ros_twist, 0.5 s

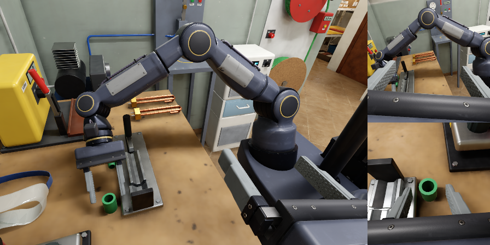R 606 -91 38, -3 77 -64, 100 3 0, 56. L 392 120 301, -12 -99 -11, -96 14 -23, 110. Camera 567 251 492, -31 -75 -59, -94 33 7

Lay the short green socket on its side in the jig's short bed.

right_twist: {linear: {x: 0.000, y: 0.003, z: -0.005}, angular: {x: 0.00, y: 0.00, z: 0.00}}
right_gripper: {position: 0.022}
left_twist: {linear: {x: 0.000, y: 0.000, z: 0.000}, angular: {x: 0.00, y: 0.00, z: 0.00}}
left_gripper: {position: 0.110}
